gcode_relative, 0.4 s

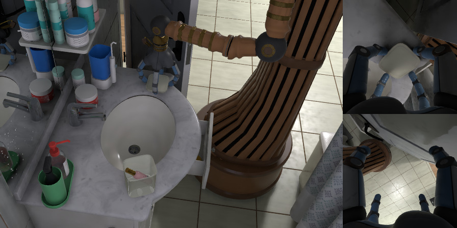R 409 -259 1204, 9 14 -99, 23 -97 -12, 195, tips 0 -110 179, 109 0 179, 0 109 179, -109 0 179. L 477 273 849, 0 0 -100, -3 -100 0, 106, tips 0 62 179, 58 0 179, 0 -64 179, -53 0 179. Camera 327 1469 1942, 5 -68 -73, -99 -13 6

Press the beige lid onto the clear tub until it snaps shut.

T2 G91 G1 X0.0 Y0.2 Z13.4 A0.0 B0.0 C0.0 S91.8
